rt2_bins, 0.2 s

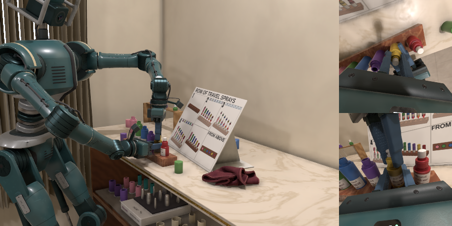R 477 96 63, 56 83 -8, 83 -56 1, 31. L 476 94 97, -2 -4 -100, 19 -98 3, 23. Base. Camera 956 -1338 497, -28 94 -20, 96 29 0

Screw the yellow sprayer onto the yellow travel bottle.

0 128 128 128 128 128 128 255 128 127 127 129 126 37 254 128 128 128
